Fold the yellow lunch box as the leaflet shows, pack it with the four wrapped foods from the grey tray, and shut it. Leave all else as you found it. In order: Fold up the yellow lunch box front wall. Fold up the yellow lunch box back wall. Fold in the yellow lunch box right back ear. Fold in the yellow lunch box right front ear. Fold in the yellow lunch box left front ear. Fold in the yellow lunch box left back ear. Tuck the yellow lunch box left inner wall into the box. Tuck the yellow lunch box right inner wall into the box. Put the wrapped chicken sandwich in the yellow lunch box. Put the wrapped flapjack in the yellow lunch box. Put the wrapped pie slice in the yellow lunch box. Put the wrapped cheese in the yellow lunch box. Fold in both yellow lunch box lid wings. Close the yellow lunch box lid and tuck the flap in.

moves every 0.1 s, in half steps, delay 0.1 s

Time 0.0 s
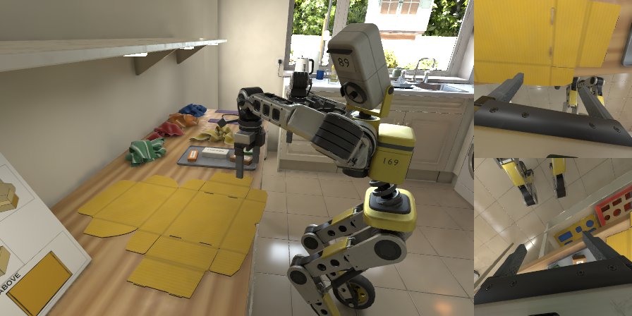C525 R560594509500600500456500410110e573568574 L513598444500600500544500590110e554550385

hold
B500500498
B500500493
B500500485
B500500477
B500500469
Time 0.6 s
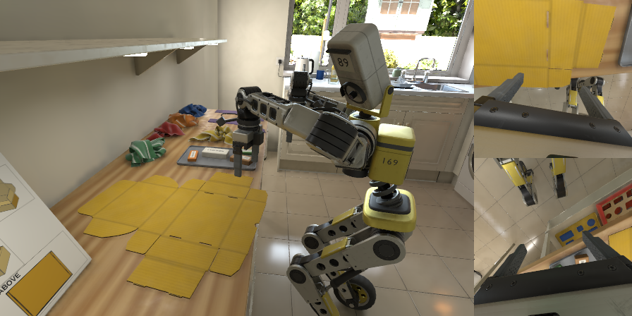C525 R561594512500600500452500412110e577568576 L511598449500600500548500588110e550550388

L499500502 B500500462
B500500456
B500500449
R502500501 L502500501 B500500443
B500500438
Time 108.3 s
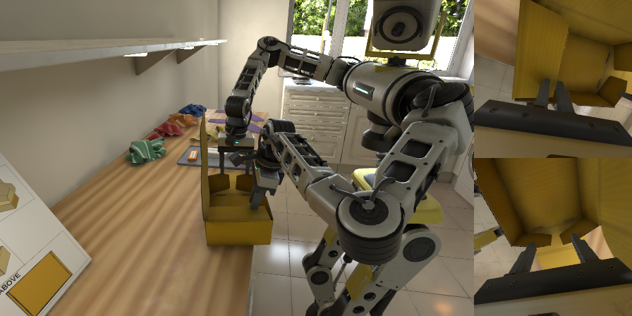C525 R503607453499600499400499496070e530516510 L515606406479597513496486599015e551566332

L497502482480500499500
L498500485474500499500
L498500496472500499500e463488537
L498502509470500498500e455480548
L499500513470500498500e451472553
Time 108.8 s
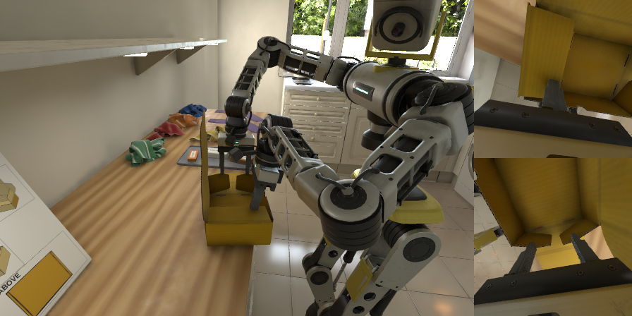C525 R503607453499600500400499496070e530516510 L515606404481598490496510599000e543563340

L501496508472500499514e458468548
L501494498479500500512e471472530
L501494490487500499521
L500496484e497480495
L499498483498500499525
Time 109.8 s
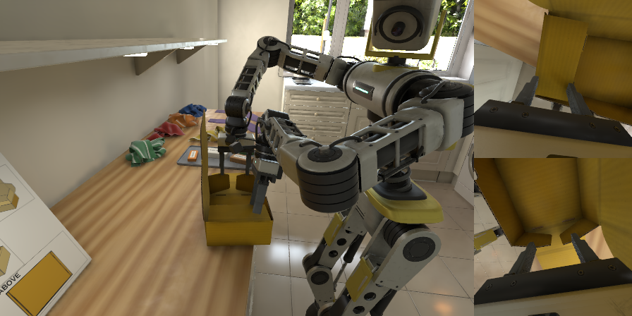C525 R503607453499600499400499496070e530516510 L516603398481594474497526596071e538551342

L499500486500500500515
L498500490
hold
hold
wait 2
L498510490513500501500
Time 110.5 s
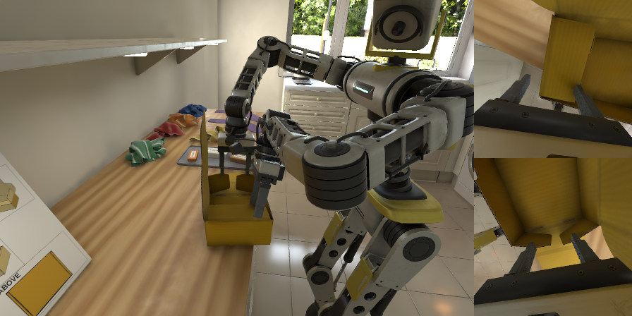C525 R503607453499600500400499496070e530516510 L516603396481595474497526596086e538549340

L498518485523498501500e535500448
L498522487526498501500
L497522497523500501493
L496524502521500500500
L495526503518500500489
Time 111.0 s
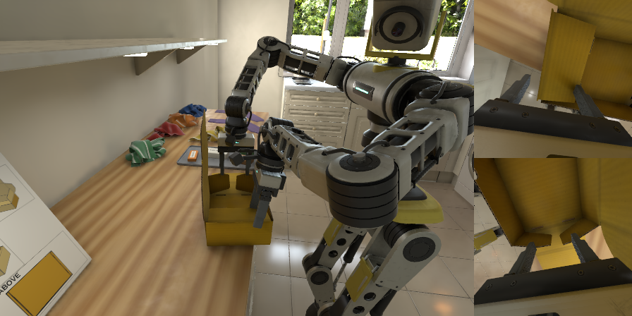C525 R503607453499600499400499496070e530516510 L516608395480598495497505600079e547550329

L495526503
L493522502503498500489
L494520500
L495520496499500502490
L497520492
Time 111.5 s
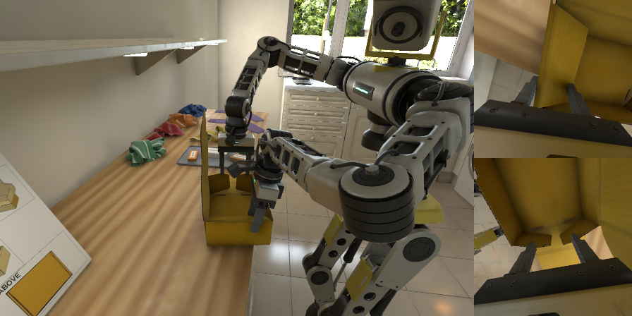C525 R503607453499600500400499496070e530516510 L514613395479598499496500600047e549553327

L495518490498500499490
L496516489498500499492
L495514493
L495510493
hold
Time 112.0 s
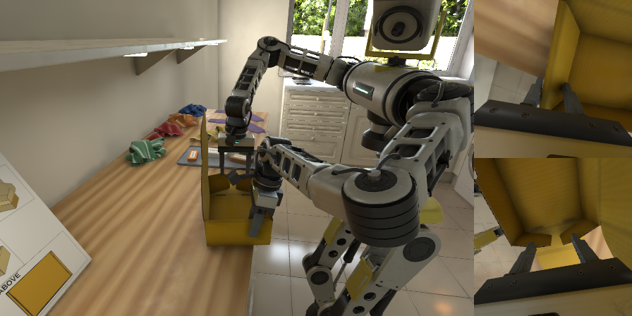C525 R503607453499600499400499496070e530516510 L514616393480598499496500600039e550554327

hold
L498502499
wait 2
L498506493500500500491
L495508488500500500482
L493510486
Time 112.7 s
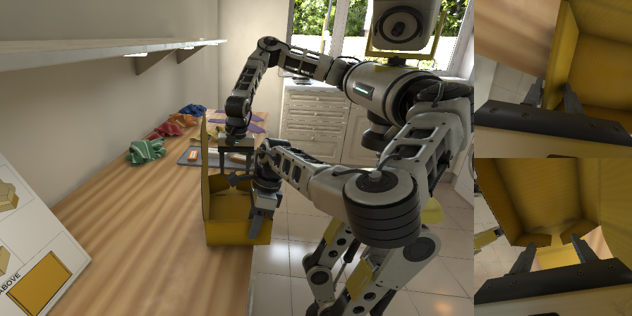C525 R503607453499600499400499496070e530516510 L514617392480598499496500600025e551554326

L493510486498500499490
L493510486
L495512488497500500490
L495512488494500500490
L496512489494500500490
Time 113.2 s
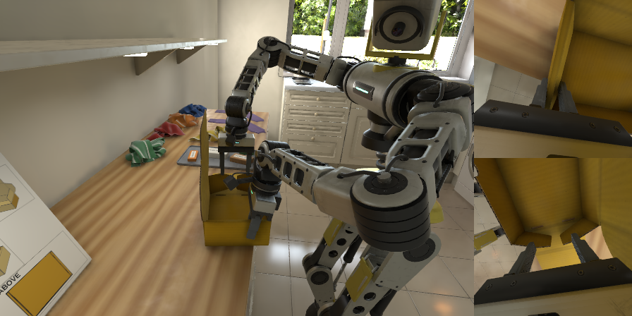C525 R503607453499600499400499496070e530516510 L513617391480598501497498600021e552553325

hold
hold
hold
hold
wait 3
L496512489496500499500
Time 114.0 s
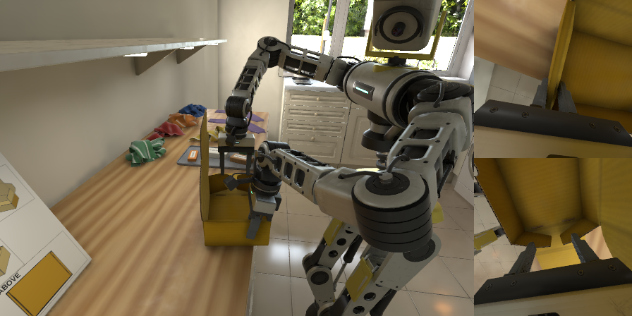C525 R503607453499600499400499496070e530516510 L513617391480598502497498600020e552553324

L496510489498500499500
L495508490500500500500
L497506492502498501500
L498504493503500500490
L500502494503500500500
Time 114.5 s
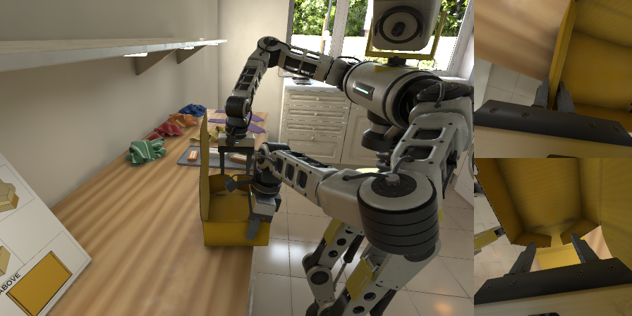C525 R503607453499600499400499496070e530516510 L512617390480598506497494600015e554553323

L498500496503500500492
L498498496503500500493
L498498499502500501493
L498500499500500500494
L498500499500500500494
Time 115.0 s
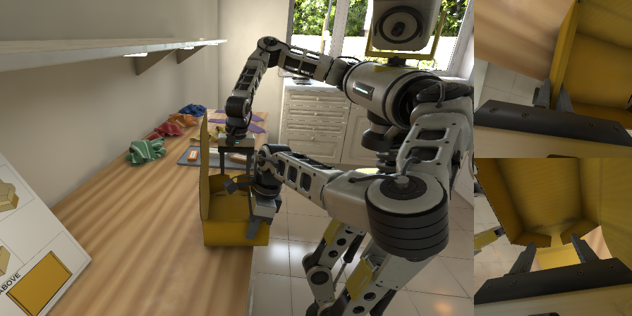C525 R503607453499600499400499496070e530516510 L512616390480598507497492600012e555553322

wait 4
L500500500497500500500
L500500500493500499500
L500500500490500499500
L500502497490500499500
L500502497490500499500
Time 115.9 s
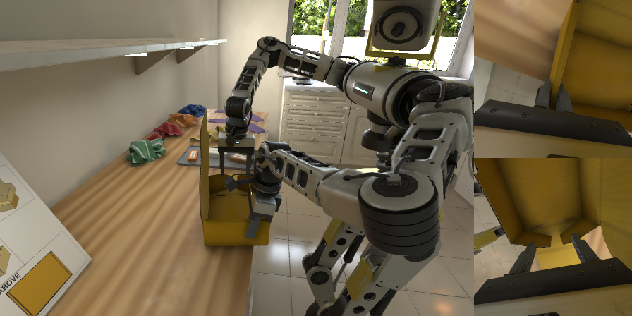C525 R503607453499600499400499496070e530516510 L512616390480598502496497600012e553553323

L500502497490500499500
L500502500494500500495
L500502500497500500495
L499502502497500500495
hold
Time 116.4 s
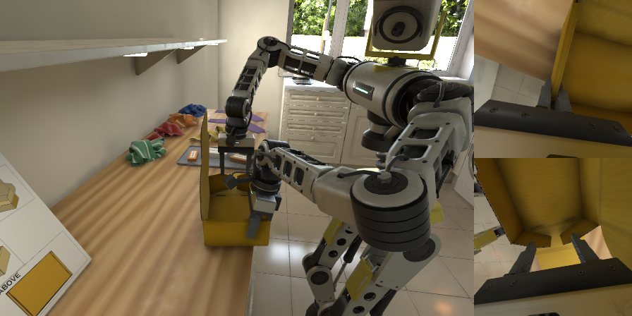C525 R503607453499600500400499496070e530516510 L513616389480598498496502600009e552553325

hold
L499502502500500500506
hold
hold
L499504502
L499506502
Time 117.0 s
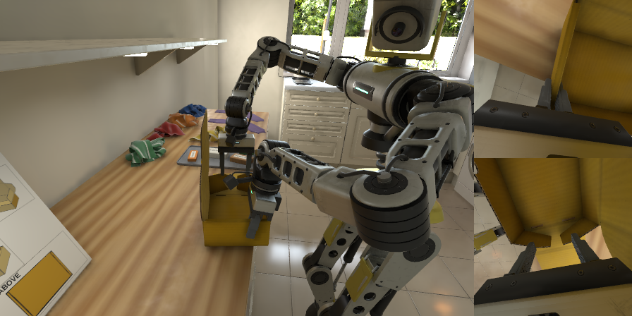C525 R503607453499600499400499496070e530516510 L513616389480598498496501600009e552553325

L499508502
L499510502
L497512503
L497514503
L497514503498500499506
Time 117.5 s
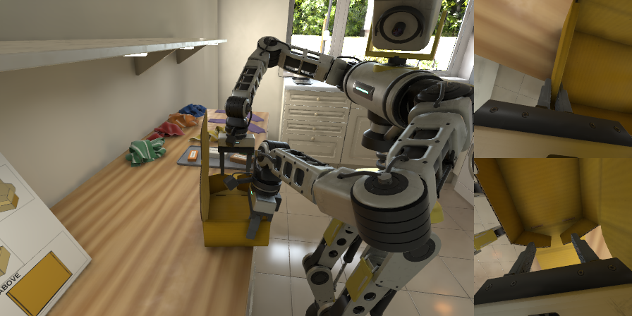C525 R503607453499600499400499496070e530516510 L513617389480598498496501600009e552553325

L497514503
hold
L499514504
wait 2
R503496503501500498503 L499506502498500499490
R503478505500498500503 L499500502
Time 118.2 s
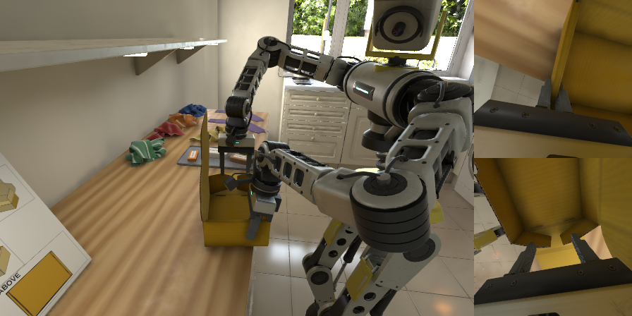C525 R504607453500600500400500496074e530516510 L512617389480598498496502600009e552554325

R500466503495494509496 L500500500
R499466502490492518500
R497476503487488524500 L498500496
R496482505486486525500 L495500493498502499500
R499488507485486524500e522500548 L494502489498504499500
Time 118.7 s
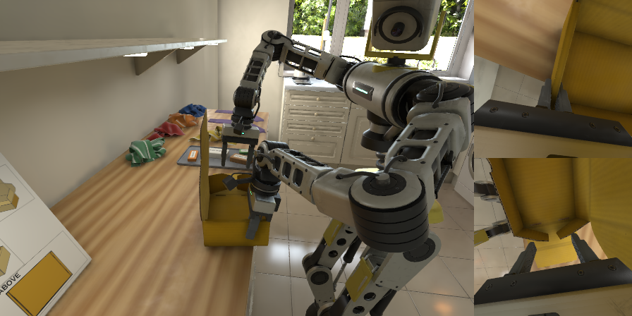C525 R503599454484598490402483488070e535510518 L512617389480598498497502600009e552553325

R501492508485486524500e522516554 L492502485499506502500
R505498510486488525503 L490502481499508502500
R508502509486488525495e525528554 L487500478498510499500
R511504509486486525500 L484498476498510499500e506484490
R515508510485486524496 L483498474497510500500
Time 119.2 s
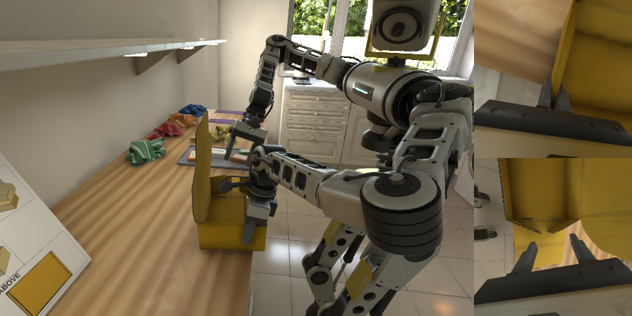C525 R505599457464590474411459480065e541516533 L509617384480598500505501600009e555551322

R519508509485486524500e534552556 L481500470499512502500
R523512510486486525496e541570560 L482504466500512500500
R523516510485486527500e548574558 L481502467498512499500
R523518510486486525495e552572553 L479500469498512499500
R521518510489488522500 L481500473497510500500
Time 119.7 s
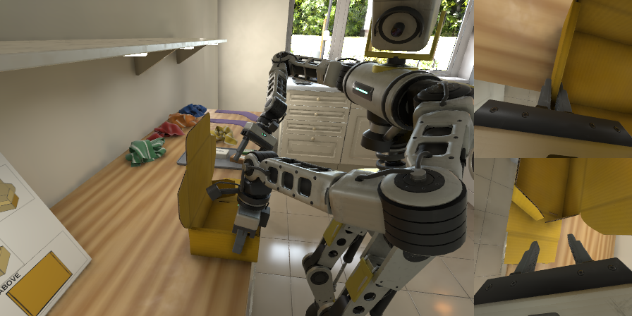C525 R511602459449575457426437476052e553533548 L504617376480598502517501599009e558549318

R522516506489490519500e554562536 L486502477499508502500
R521514503488490516496e565576532 L486502480499508502500
R517512499491492513500e566580525 L488500484498508499500
R511510499494494510500e562572514 L491500489
R510510506495496509500e562562511 L492502491497504500500
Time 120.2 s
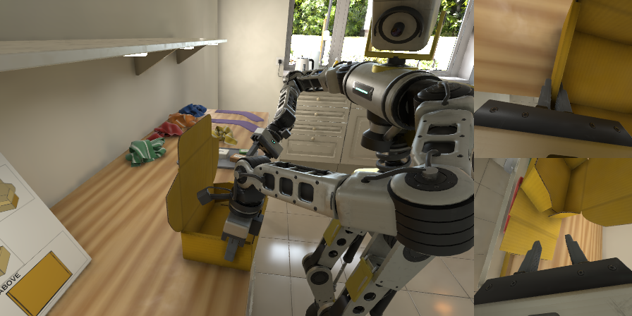C525 R516605459444563446438425477048e569552555 L500617371480598504524501597009e559548317

R512510505496496507500e560556507 L494502492499504502500
R511508499495494509500e557554502 L495500490
R510508504495496509496e559548499 L492500491498504499500
R513512506494496510500e568548495 L492500491498504499500
R517514504492494512500e573544492 L494500489497504500500
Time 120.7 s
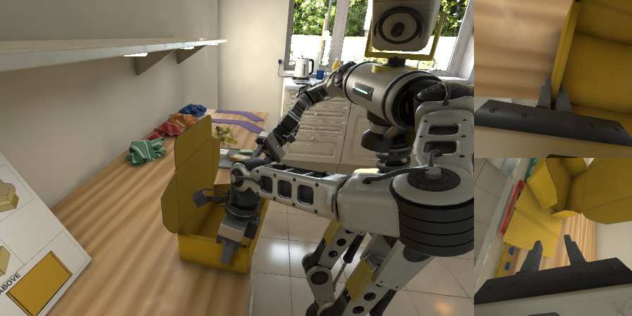C525 R519608461441556441446419478044e585565556 L498617369480598504527501596009e560548317

R520518504491494513500e572536491 L492500488499504502500
R522518506491492516497e567528490 L492502488500506500500
R526522504489490519507 L492502488498506499500
R531526503486488522500 L494500489497506500500
R536528502486488525500 L494502492
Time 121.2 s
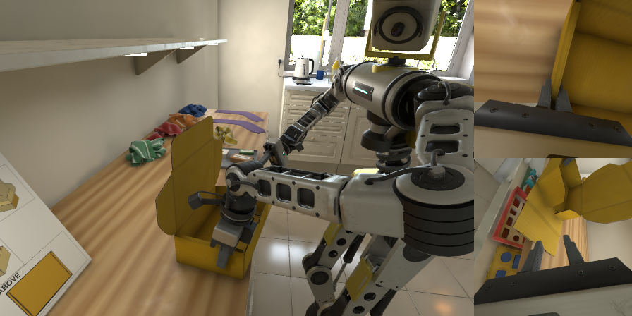C525 R526614462439537430465408483041e603572553 L496617365480598505533501595009e560547317

R534526500486488525500 L495502496498502499500
R532524496486486525500
R531526495486486525503
R525524495485486524500
R520522496485486524495
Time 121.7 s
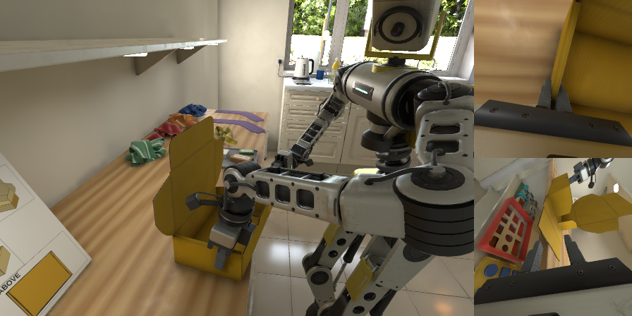C525 R534621461443512419489401493044e608575551 L496617365480598506533501594009e560547317

R515520492485486527500
R511518488487488524500
R502518489492492512500
R496516489
R497510492
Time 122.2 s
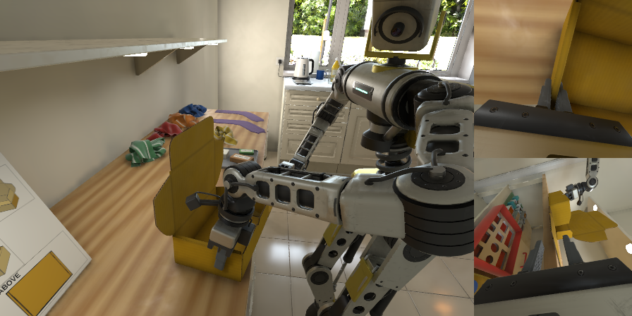C525 R536625459448498415503400500039e602581548 L496617365480598506533501594009e560547317

hold
hold
hold
Re486492507
Re471486512
Re465484512
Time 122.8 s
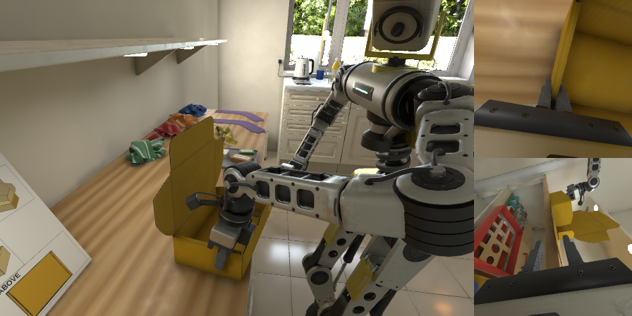C525 R536626458448499415502400500039e599579549 L496617365480598506533501594009e560547317

Re465484510
Re465484507
R499500502e465484507
Re464486505
Re465486504
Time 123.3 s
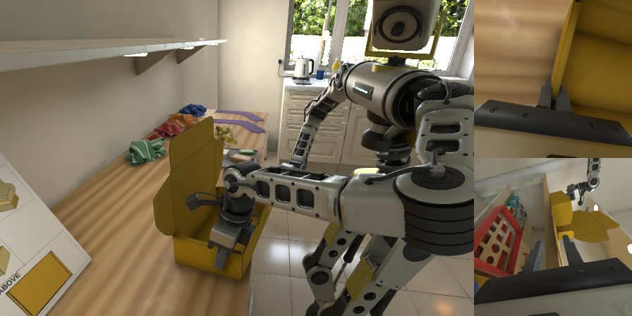C525 R536625459448499415502400500039e589575551 L496617365480598506533501594009e560547317

Re465486501
Re463486500
Re463486500
Re464488498
hold
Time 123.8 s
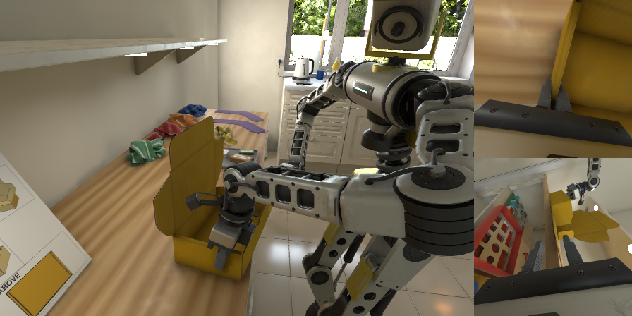C525 R536626459448499415502400500039e579572551 L496617365480598506533501594009e560547317

hold
hold
hold
R495496488500500500497 L500502500498500499521
R487492475501500498494
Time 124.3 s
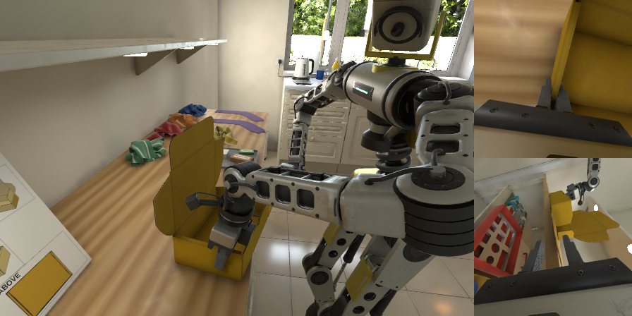C525 R535625458448499415502400500035e578572550 L496617365481598506533501594023e560547317

R484492470e484506491
R484494470500500497500 L498494499499500502500
R482496469 L498474499
R482496471500500497467 L500454497
R489498482 L503448503
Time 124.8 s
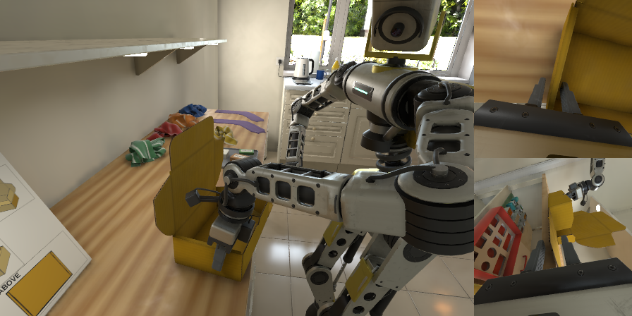C525 R530624449448500415500400500002e575575547 L496611365480598505533502594030e561546316

L503450508500502500503
L504456514500514500500
L506462518499528502500
L509470526500534503500
L511474533500536503500
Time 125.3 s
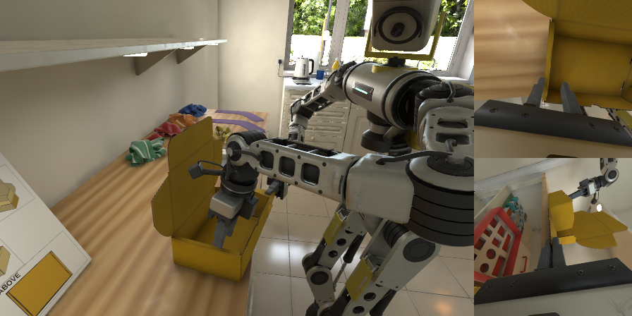C525 R530624449448500415500400500002e574575547 L498600370480598509552503586033e561542315

L513478537500536503500e490488505
L516480543500536503503
L517484547500534503500
L516488551500534503503
L514490557500534503500
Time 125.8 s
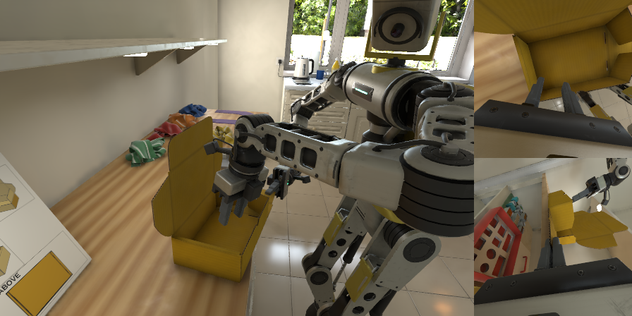C525 R530624449448500415500400500002e575575547 L501596381481597515575505566037e558541317

L513492559500534503500
L517496563500536503500
L520498568500536503500
L521500574500534503500
L518500577500534503503
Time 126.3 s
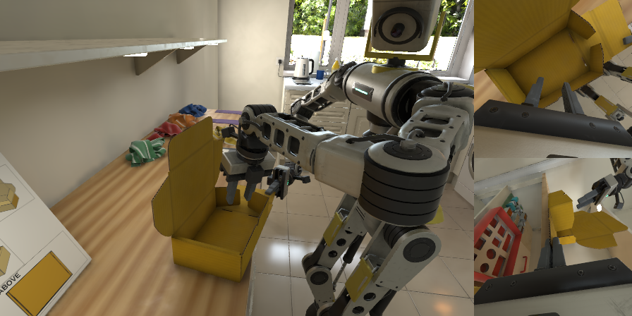C525 R530624449448500415500400500002e575575547 L506595399484597520592507538037e549542324

L518500577500534503500e460500542
L518502574500534503503
L518506571500534503500
L519512570500536503500
L516510570500536503500
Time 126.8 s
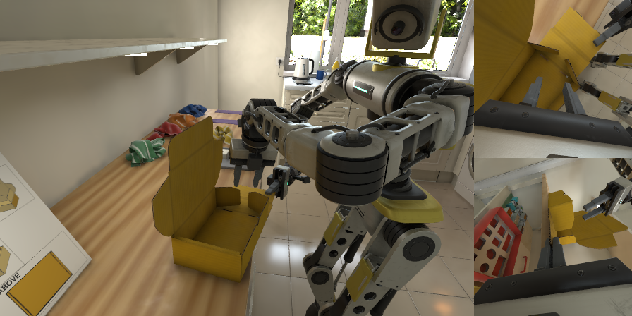C525 R530624449448500415500400500002e574574546 L512596421490596525599510503041e539544337

L515508568500534503500
L513510561500534503500
L511514555500534503503
L506518545500534503500e483504538
L504518535500532503500
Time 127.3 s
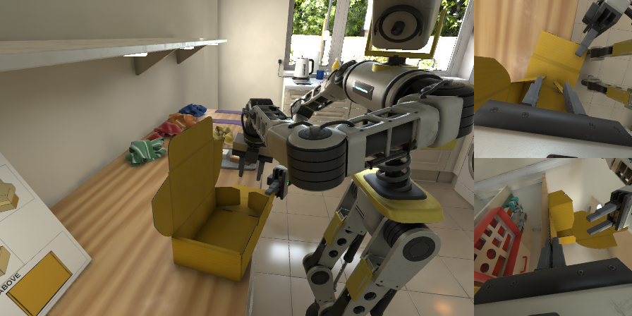C525 R530624449448500415500400500002e574575547 L514600435495596527596512474044e532546350

L501510520502520501500
hold
L500500500
hold
hold
hold
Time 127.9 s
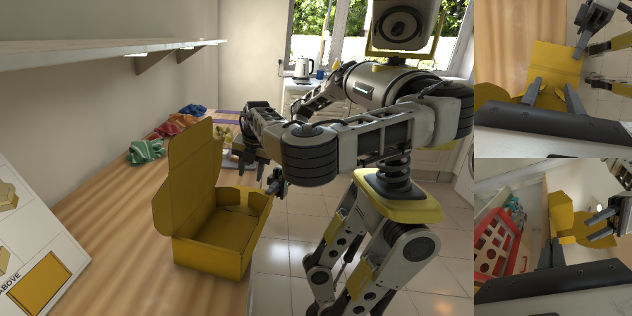C525 R530624449448500415500400500002e574575547 L514601437497596528593513466044e532546352

L500528494497500500500
L498552490496500499503
L499556486496500499500
L497548482494500500496
L494540479
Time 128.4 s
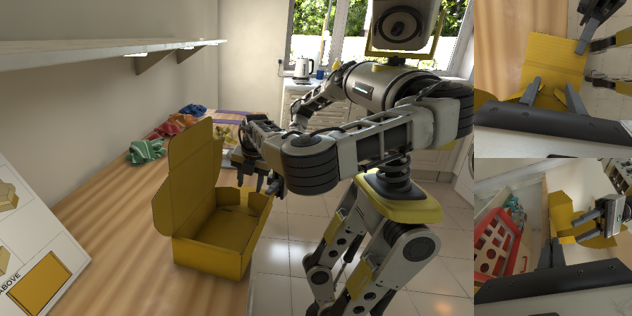C525 R530624449448500415500400500002e574575547 L514612435497597524593511465043e533551352

L491536477496500499500
L488528471494498498500
R503502500 L484524467493498499500
L481522464494498500500
L481520464496498499503
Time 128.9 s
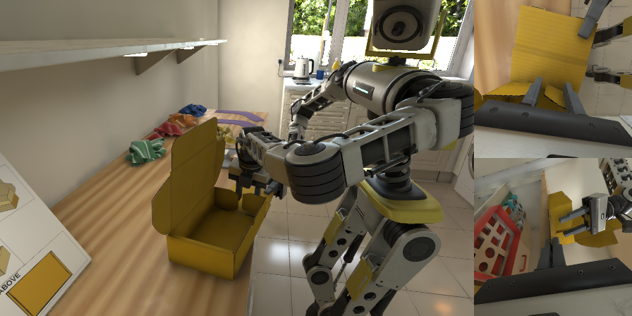C525 R529623449446500416500400500002e574575546 L512617428497598520593510465041e535553348

R508502499500496500500 L479522466494498498503
L481526470493498496500
L490520478495500496497
L496514486496500499500
L498514493
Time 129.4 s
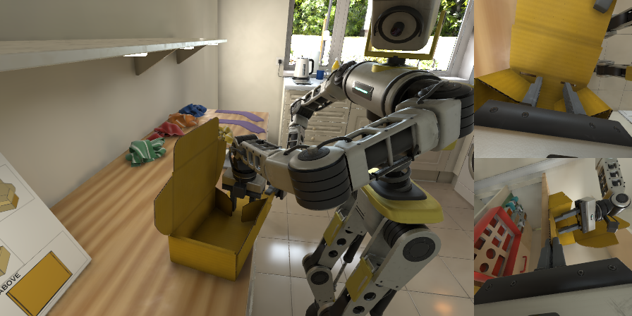C525 R530624449448500415500400500002e574575547 L509622421499599516594507465041e536554347

R500498500502500501500 L498512499498500499500
R498488499511500496500
R498476499522502493500
R497468497528502490500
R495466496528502490500
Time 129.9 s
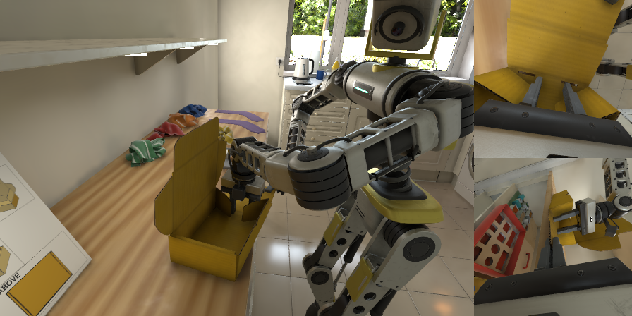C525 R530619448448516416494401485002e577570551 L508623421499599515594506465041e535554347

R495470496524502494500e515482516
R497474495517500496500 Le498494499
R498476493514500496500e475474505
R501478487511498496500e448462499
R501482487511498496500e430452492
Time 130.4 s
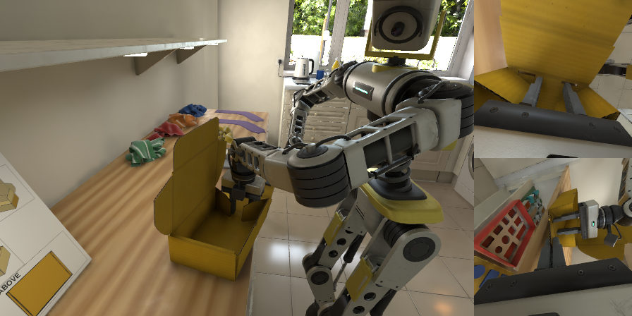C525 R529613447449533420488406469002e573563553 L508623421499599515594506465041e535553347

R498488493511498496500e427444487
R498490493511498496500e432444483
R498490496511498496500e439448479
R498488493512498495500e433438471
R496482489518498494500e417416452
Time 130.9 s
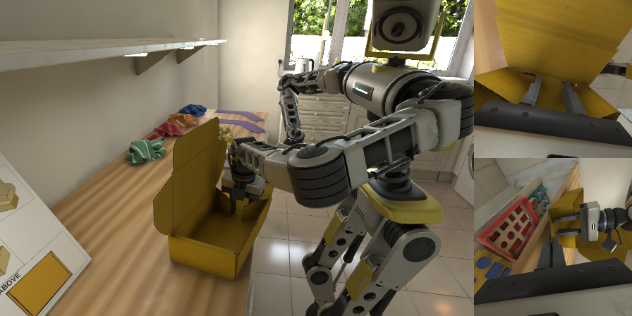C525 R529610445451544425484411458002e555548548 L508623421500599514594505465041e535553347

R493476486523498491500e415400434
R490476484526498491500e424392423 Le503502497
R490476481528498492500
R491476479528498492500e452394405
R491478477528498492500
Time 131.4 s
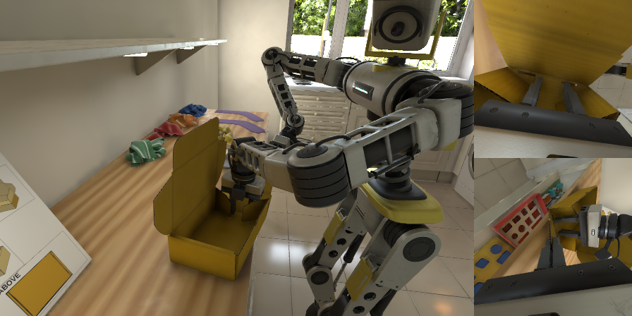C525 R527604441456565438477425437002e536520527 L508623421499599514594506465041e535553347

R491478474529498491500e483384379
R493480475525498493500e500394384
R496490483513498498500
hold
R498500496499498502500
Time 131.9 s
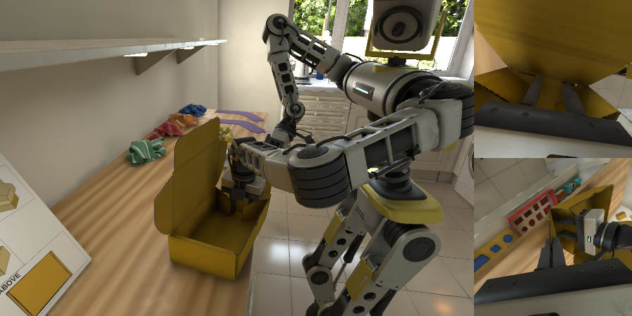C525 R526600438460577451473439426002e535500506 L508623420499599514594506465041e535553347

hold
hold
hold
L502500501502500501473
L500494500502500501466
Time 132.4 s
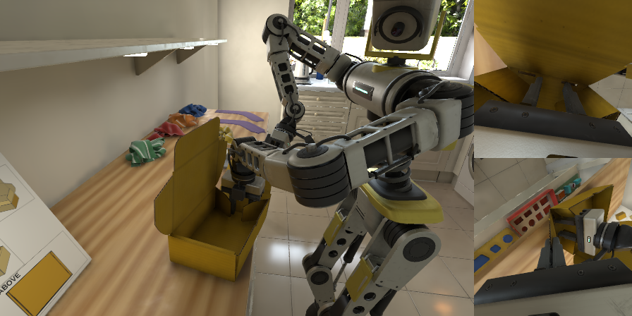C525 R526600438460577451473439425002e535500505 L509623420500599514594505465035e535553347

L494490492504500501500
L489488480507500498500
L486490464505500497500
L482496450504500498500
L479498439504500498500
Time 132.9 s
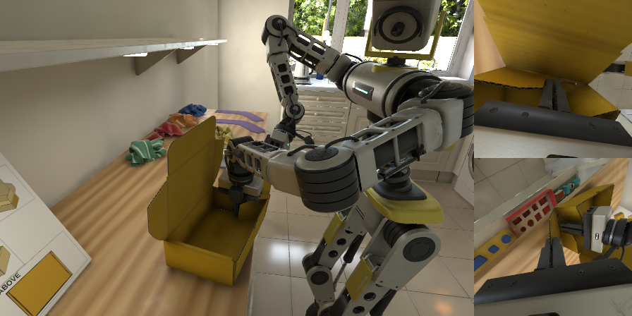C525 R526600437460577450474438426002e535500506 L505621412501598519594506465005e538552341

L478498431505500497500
L476500427505500497500
L475502425504500498500
L474500427504500498500
L475500431505500497500
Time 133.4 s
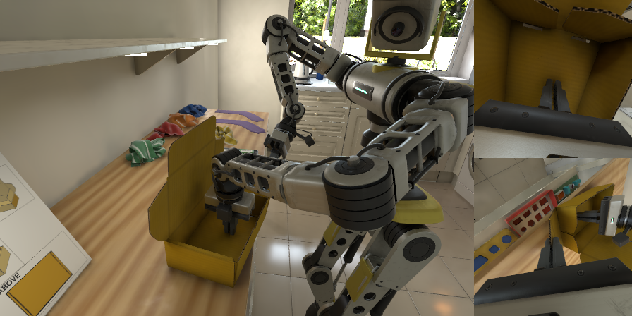C525 R526600437460577450474438426002e535500506 L499621394503597523594505466005e546551330

L479502442505500497500e516492479
L482506450504500498500
L485508466504500498500
R500498500501500498515 L491512479504502498500
R494496498501498496507e504484490 L497514492
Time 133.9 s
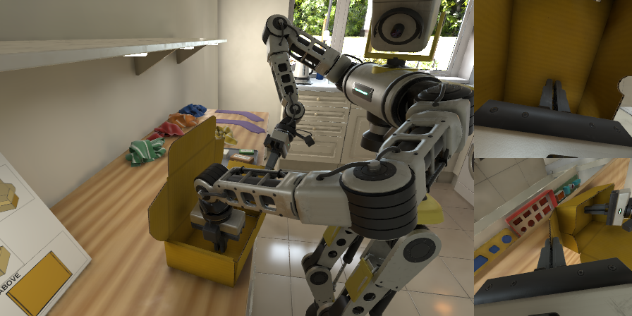C525 R526600437461577450474439426018e535500506 L495622382506596527594505465005e549551327

R490492494501496493496 L498514496500500500500
R489488488496490489500
R492486485492484482505
R492486485490482478500
R490488484491480477500
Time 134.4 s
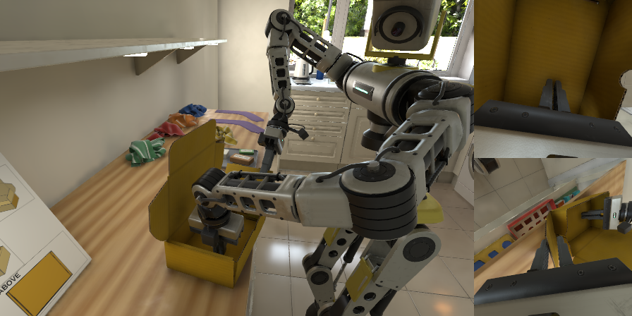C525 R524597434480579442474439425018e538496508 L495623382506596528594505465005e549551327

R492490485493480475500
R493490486495482475500
R496490486505484476500e497496482
R496490486517488478504
R493490486529496482500e505468430
